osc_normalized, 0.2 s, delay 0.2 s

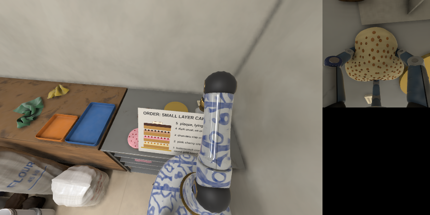R 518 -70 16, 0 1 -100, 57 82 0, 84, tips 0 -55 149, 41 23 148, -41 24 148. Base. Camera 16 159 754, 63 7 -77, 11 -99 0

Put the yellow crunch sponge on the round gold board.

[0.000, 0.000, 0.000, 0.000, 0.000, 0.000, 0.13, 0.000, 0.009, 0.004, 0.008, 0.007, 0.003, -0.005, 0.006, 0.004, 0.000, 0.000, 0.000]
